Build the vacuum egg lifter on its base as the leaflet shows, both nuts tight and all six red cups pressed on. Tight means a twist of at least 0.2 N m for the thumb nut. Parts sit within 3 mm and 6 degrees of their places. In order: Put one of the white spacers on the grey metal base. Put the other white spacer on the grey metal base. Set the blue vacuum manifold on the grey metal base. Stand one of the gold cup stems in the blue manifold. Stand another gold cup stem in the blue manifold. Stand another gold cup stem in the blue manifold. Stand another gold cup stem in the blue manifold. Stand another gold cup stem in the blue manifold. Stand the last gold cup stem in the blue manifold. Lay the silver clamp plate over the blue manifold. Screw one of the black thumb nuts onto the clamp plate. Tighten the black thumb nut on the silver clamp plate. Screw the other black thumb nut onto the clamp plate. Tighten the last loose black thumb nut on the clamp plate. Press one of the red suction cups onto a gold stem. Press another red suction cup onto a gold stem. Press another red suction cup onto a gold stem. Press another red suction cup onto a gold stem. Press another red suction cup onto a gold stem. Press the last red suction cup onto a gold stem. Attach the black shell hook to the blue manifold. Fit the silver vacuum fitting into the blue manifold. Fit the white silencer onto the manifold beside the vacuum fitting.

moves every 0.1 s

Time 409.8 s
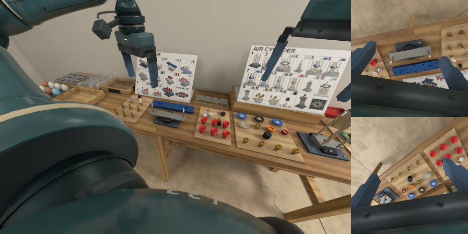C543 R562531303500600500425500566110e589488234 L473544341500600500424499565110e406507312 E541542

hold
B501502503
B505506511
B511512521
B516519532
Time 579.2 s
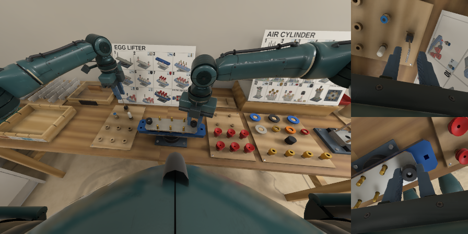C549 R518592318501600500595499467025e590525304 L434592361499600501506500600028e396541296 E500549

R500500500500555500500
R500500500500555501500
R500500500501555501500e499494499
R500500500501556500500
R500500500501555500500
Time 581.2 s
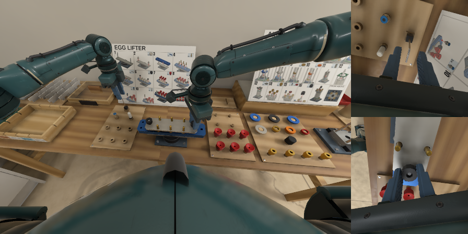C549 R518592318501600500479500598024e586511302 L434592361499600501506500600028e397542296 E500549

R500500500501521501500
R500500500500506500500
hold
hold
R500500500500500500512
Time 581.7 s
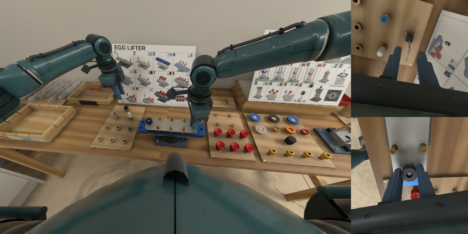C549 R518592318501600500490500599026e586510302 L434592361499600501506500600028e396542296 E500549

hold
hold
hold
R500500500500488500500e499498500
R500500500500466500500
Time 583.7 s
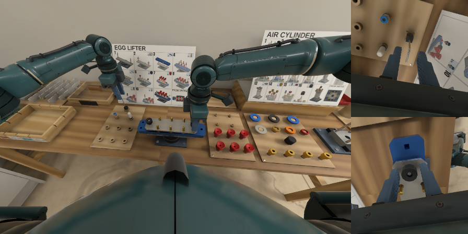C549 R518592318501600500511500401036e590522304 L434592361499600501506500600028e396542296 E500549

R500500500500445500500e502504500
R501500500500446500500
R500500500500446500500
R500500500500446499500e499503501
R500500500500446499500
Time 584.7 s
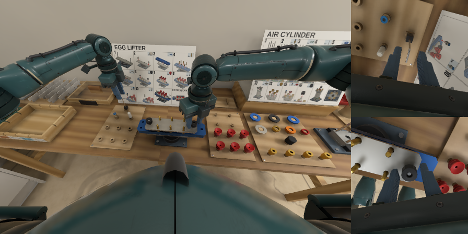C549 R518592318500600500586500551036e591527304 L434592361499600501506499600028e396541296 E500549

R500500500500480500500
hold
hold
R500500500500500500479
Re499496500
hold
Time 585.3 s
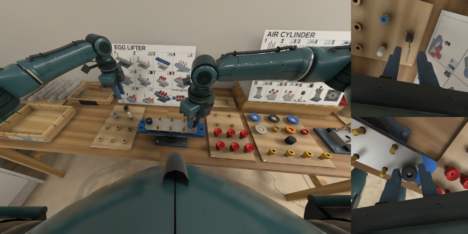C549 R518592318500600500580500559026e591527304 L434592361499600501506500600028e396542296 E500549

R500500500
hold
hold
R500500500500513500500
R500500500500534500490
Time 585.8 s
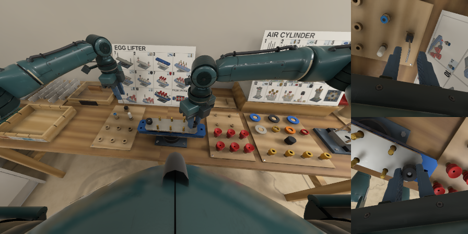C549 R518593318500600500588500548023e591527304 L434592361499600501506500600028e396542296 E500549

R500500500500549500500e498496500
R500500500501555500500
R500500500501555500500
R500500500501555500500e500494499
R500500500501556500500
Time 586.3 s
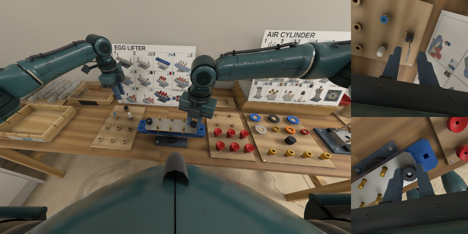C549 R518592318501600500587499451023e590524304 L434592361499600501506500600028e396541296 E500549

R500500500501556501500
R500500500501554501500e500494499
R500500500501554501500
R500500500501555500500
R500500500501555500500e499494499
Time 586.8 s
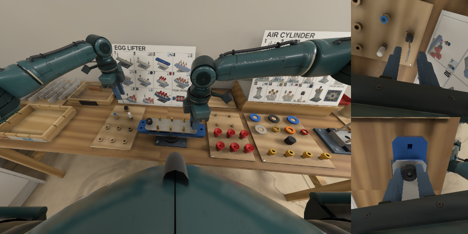C549 R518593318501600500505500400023e590523304 L434592361499600500506500600028e396542296 E500549

R500500500501556500500
R500500500501555500500e498493499
R500500500501554500500
R500500500501555500500e498493499
R500500500501556500500
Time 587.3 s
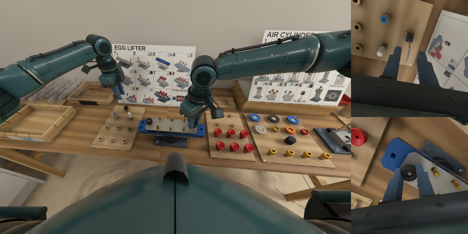C549 R518593318501600499417500444023e589519303 L434592361499600501506500600028e396542296 E500549

R500500500501556500500e497493499
R500500500501555500500
R500500500501555500500e497491498
R500500500501555500500
R500500500501555500500
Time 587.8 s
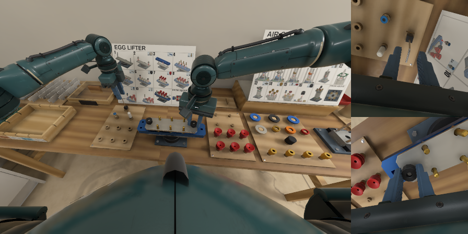C549 R518592318501600500409501541023e588515303 L434592361499600501506500600028e397541296 E500549

R500500500501554500500e496492499
R500500500501555500500
R500500500501544500500
R500500500501523500500
R500500500501508500500
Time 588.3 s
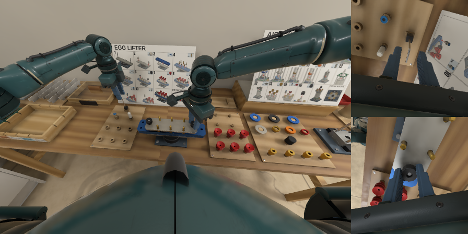C549 R518593318501600500455500589023e587513302 L434592361499600501506500600028e396542296 E500549

hold
hold
R500500500500502500513
hold
hold
hold
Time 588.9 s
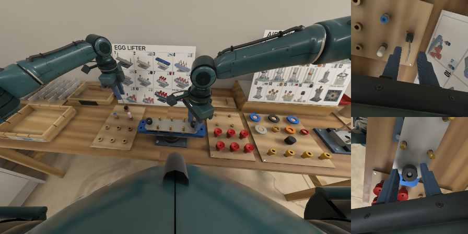C549 R518593318501600500456500590036e587513302 L434592361499600501506500600028e396542296 E500549

hold
hold
R503490500e502493496
R509482500500500500507e510489491
R526484501e525494485
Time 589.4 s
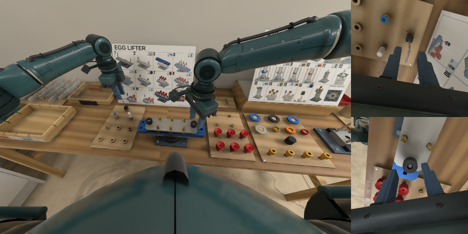C549 R521588318501600500457500590043e589510300 L434592361499600501506500600028e397542296 E500549

R543492502e539501478
R553498503e544505473
R551503502
R538519501
R523535501
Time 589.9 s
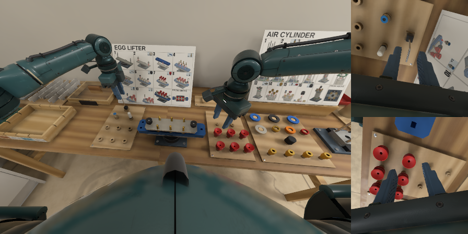C549 R544592320500600500457500590043e608514289 L434592361499600501506499600028e396542296 E500549

R509536501
R503527500
R500514500
hold
hold
hold
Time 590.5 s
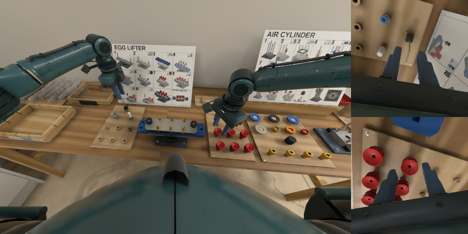C549 R546602320501600500457500590043e609520290 L434592361499600501506500600028e396541296 E500549

R500508500500501501500e497499502
R500516500e497504504
R500519500
R500517500
R500510500
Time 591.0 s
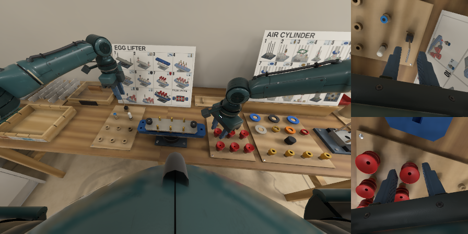C549 R545609320500600500457500590043e608522292 L434592361499600501506500600028e396542296 E500549

hold
hold
R500500500500500500475
hold
hold
hold
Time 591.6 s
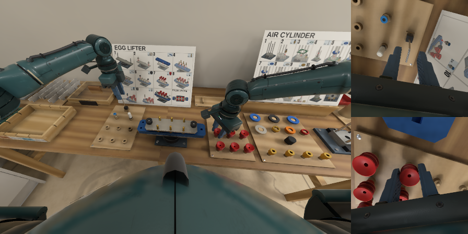C549 R545610320500600500458500591029e608523292 L434592361499600501506500600028e396542296 E500549

hold
hold
hold
hold
R500491500500500500495
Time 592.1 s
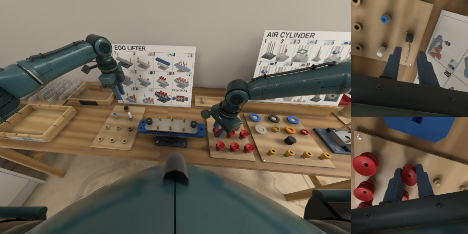C549 R545609320500600500458500591022e608523292 L434592361499600501506500600028e396542296 E500549

R500480500
R500466500
R499457500
R495452500e500478491
R488455501e492477497
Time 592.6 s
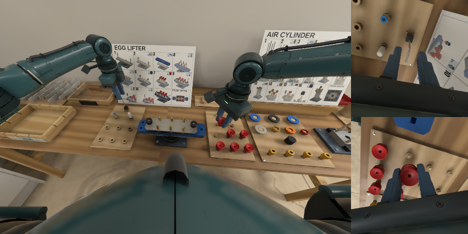C549 R544589320500600500458500591027e610515288 L434592361499600501506500600028e396542296 E500549

R472471503e478482511
R456488505e464488524
R448498506e456493529
R446500507e454495527
R447500506e453497523
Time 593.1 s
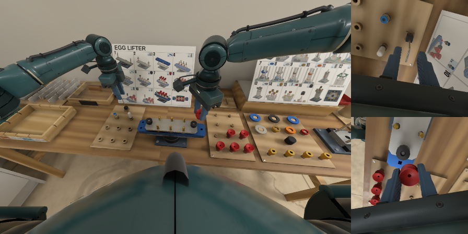C549 R520583323500600499457501591028e591509298 L434592361499600501506499600028e396542296 E500549

R448500506e453499519
R448500506e452502516
R447500506e450504514
R449500506e452504510
R453501506
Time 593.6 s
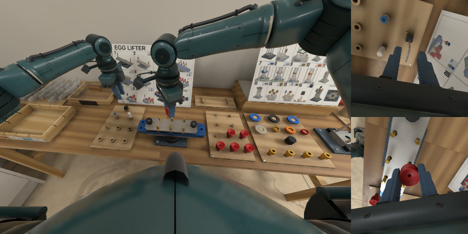C549 R492583325501600499457501591029e565509307 L434592361499600501506499600028e397542296 E500549

R465503504
R478504503
R490503502
hold
hold
R501500500
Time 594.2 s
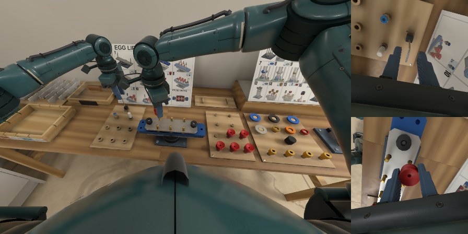C549 R484585326500600500457500591029e555512308 L434592361499600501506500600028e396542296 E500549

hold
R501503500
R501505500501500500500
R500507500
R500507500
R500507500
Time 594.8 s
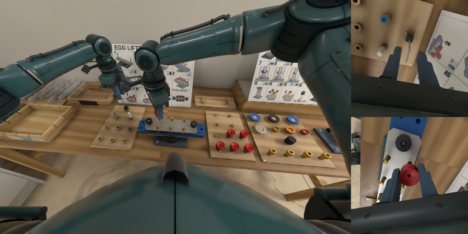C549 R484587326500600501458499591029e555513308 L434592361499600501506500600028e397542296 E500549

R500508500
R500506500
hold
hold
hold
R500506500
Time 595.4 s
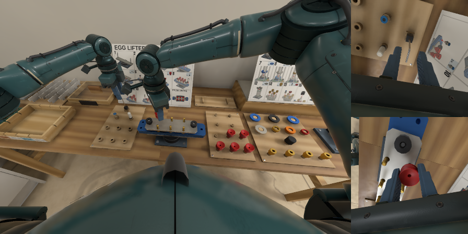C549 R484589326500600501457499591029e554514309 L434592361499600501506499600028e396542296 E500549

R500510500
R500511500
R500511500
R500505500
R500499500
R500497499
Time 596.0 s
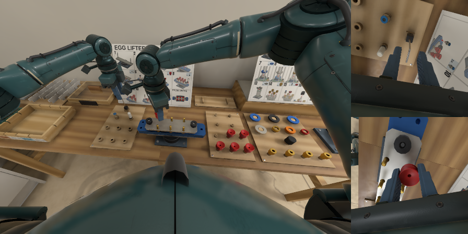C549 R484589326500600501458499591029e554514309 L434592361499600500506500600028e396542296 E500549

hold
hold
hold
R500498500500500500514
R500499500
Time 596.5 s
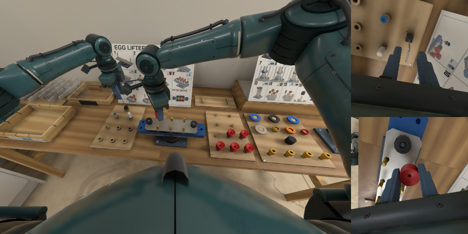C549 R484589326500600501457499590034e555514309 L434592361499600501506500600028e396542296 E500549

hold
R500501500499500500500
hold
hold
hold
R501490500e501492497
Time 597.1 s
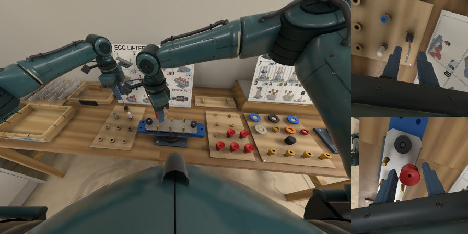C549 R484589326500600500457499590043e555514309 L434592361499600501506500600028e396542296 E500549

R505481498500499500500
R519480492500496500500
R534485487500494500500
R545493484500492500500
R548498482500491500500e548493489
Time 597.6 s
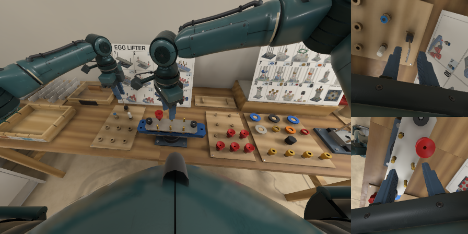C549 R497581322499600501450499587043e569508306 L434592361499600501506500600028e396541296 E500549

R550500480499491500500e548495486
R550500480499491499500e548498483
R551501481499491499500e548501480
R551501481499490499500
R551501481499490499500
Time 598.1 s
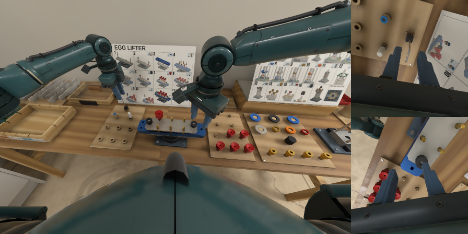C549 R523581311499600500436500577043e595508296 L434592361499600500506500600028e397542296 E500549

R549502481500491499500
R544510483500492499500
R537521486499493499500
R522534492e517517491
R508542497e502516505
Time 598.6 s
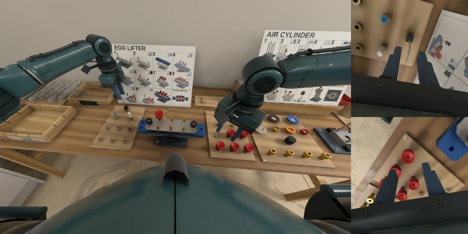C549 R544590304500600500426500568043e614516284 L434592361499600501506499600028e396542296 E500549

R501537500e497513510
R500526500500500500500
R500513500
hold
hold
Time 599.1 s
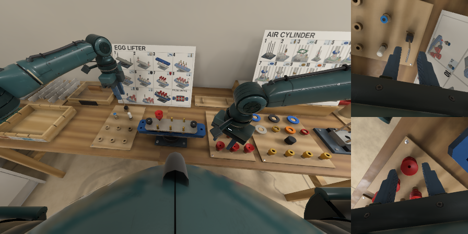C549 R544602304500600499426500568043e613521287 L434592361499600501506499600028e396542296 E500549

hold
R500508500
R500516500
R500519500
R500516500
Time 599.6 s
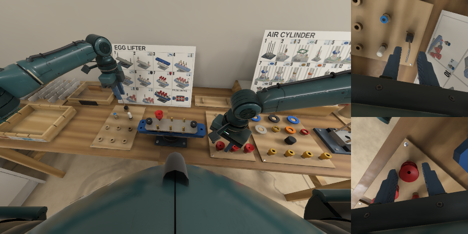C549 R544608304500600499426500568043e612523288 L434592361499600501506500600028e396542296 E500549

R500510499
hold
R500500500
R500499501501499500475
hold
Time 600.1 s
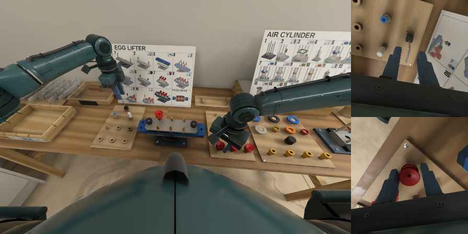C549 R544609304500600500426500567033e612525289 L434592361499600501506500600028e396542296 E500549

R500500500500500500500
hold
hold
hold
hold
hold
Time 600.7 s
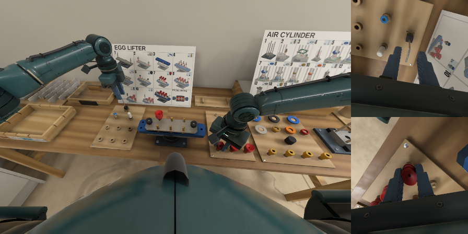C549 R544609304500600500426500567022e612525289 L434592361499600501506500600028e397542296 E500549

R500490500500500500495
R500478500
R500464500e503481490
R499454500e503476488
R495449501500498500500
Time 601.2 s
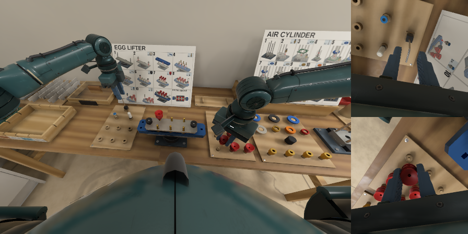C549 R544595304500600500426500567026e614518285 L434592361499600500506500600028e397542296 E500549

R488451502500495500500
R471469506499490499500
R456489509499484499500
R448499511500481500500e451489534
R446500511501480501500
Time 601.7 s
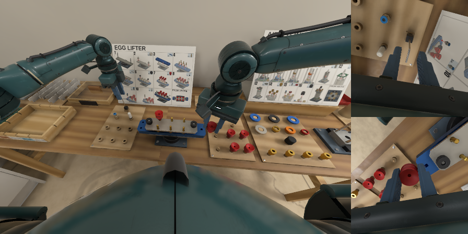C549 R527582307501600499413501550028e599509294 L434592361499600500506500600028e397542296 E500549

R447500511501480501500
R447500511500481501500
R447500511500481501500
R447501511501481500500
R450501510501481500500e452505511
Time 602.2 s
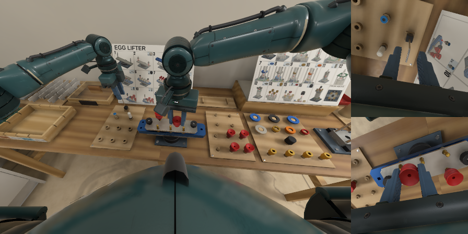C549 R499582312501600500401501516029e572511306 L434592361499600501506499600028e396542296 E500549

R453501510501482501500e455505507
R465506508501487501500
R479510505501492501500
R492508503
R498503501
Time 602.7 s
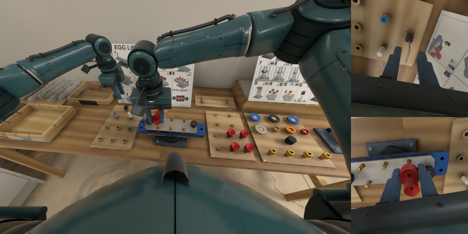C549 R483584315500600501400500495029e557514309 L434592361499600501506500600028e397541296 E500549

hold
hold
R501503500499500499500
R501506500
R500508500499500500500
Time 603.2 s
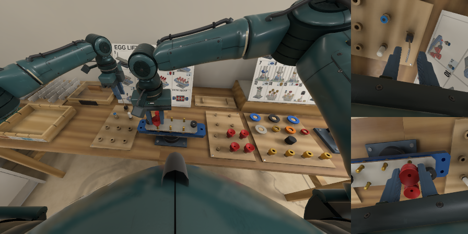C549 R483586315500600500400500495029e556515309 L434592361499600501506500600028e397541296 E500549

R500507500
R500507500
R500509500
R500506500
hold
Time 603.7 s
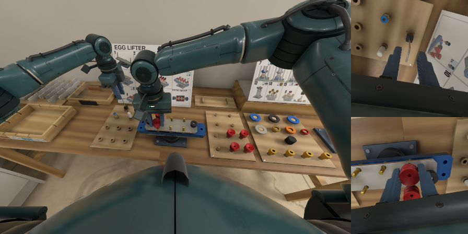C549 R483589316500600500400500495029e556517310 L434592361499600501506499600028e396541296 E500549

hold
R500506500
R500510500
R500511500
hold
R501505500
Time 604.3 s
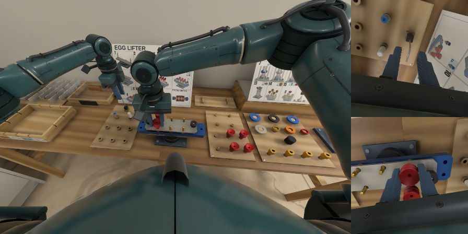C549 R483589316500600500400500495029e556517310 L434592361499600501506499600028e396542297 E500549

R501499500
R500497500
hold
hold
hold
R500498500500500499514
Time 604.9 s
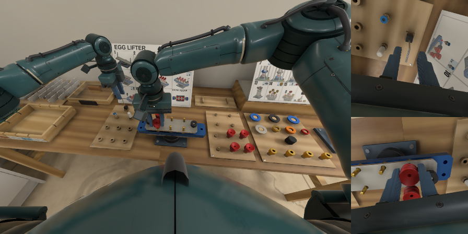C549 R483589316500600500400500495029e556517309 L434592361499600500506500600028e397541296 E500549

R500499500
R500500499500500500500
hold
hold
hold
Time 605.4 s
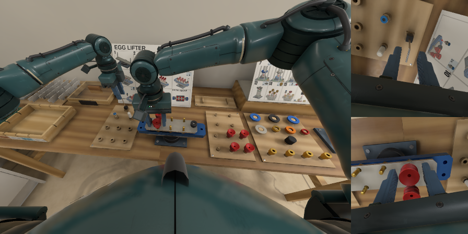C549 R483589315500600500400500495043e556517310 L434592361499600501506500600028e396541296 E500549

R502490500
R505481501500502500500
R520480501500506500500e520485495
R537487501500511500500e536486493
R549493502500514500500e547490491
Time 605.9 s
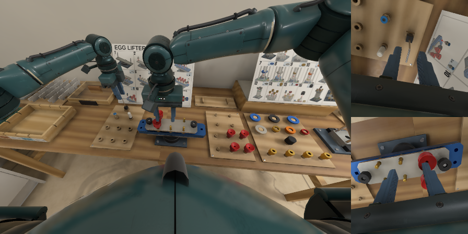C549 R494581316500600500400500507043e565512308 L434592361499600501506500600028e397541296 E500549

R553498502499515500500e550495489
R553500502499516500500
R553500502500516499500
R554500502500516499500
R553500501500516499500
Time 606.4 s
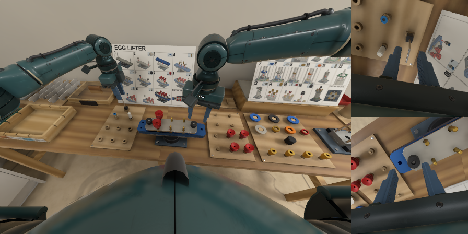C549 R523581317500600500407500536043e592511299 L434592361499600500506500600028e397542296 E500549

R554500502500516500500e544503472
R553500502500516500500e541504470
R553500502499516499500e538507469
R552502502499515499500e535510469
R547510501500513499500e531514471
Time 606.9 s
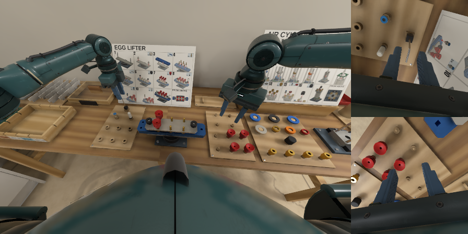C549 R551582318499600499421500561043e614515283 L434592361499600501506500600028e396542296 E500549

R540520501500511499500e524516477
R524534501500507500500e512517490
R508542501500503500500
R500537500
R499526500
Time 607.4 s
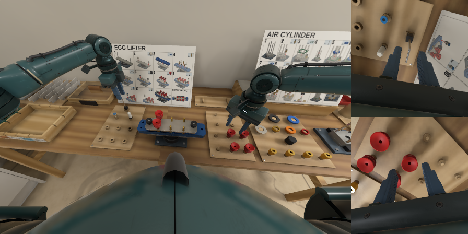C549 R559599319500600499426500568043e620523279 L434592361499600501506500600028e396542296 E500549

R500513500
hold
hold
hold
R500508500
R500516500
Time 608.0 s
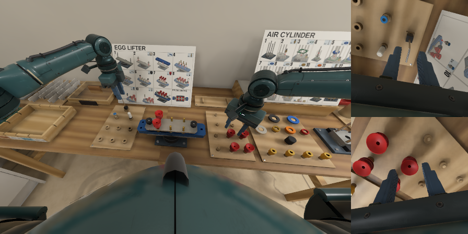C549 R559603319500600500426500568043e620525280 L434592361499600501506499600028e396542296 E500549

R500519500
R500516500
R500510500
hold
hold
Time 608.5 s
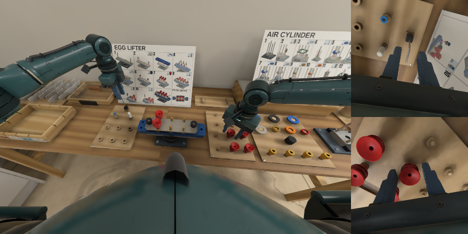C549 R559609319500600499426500568043e619528281 L434592361499600501506500600028e396542296 E500549

R500500500500499500475
hold
hold
hold
hold
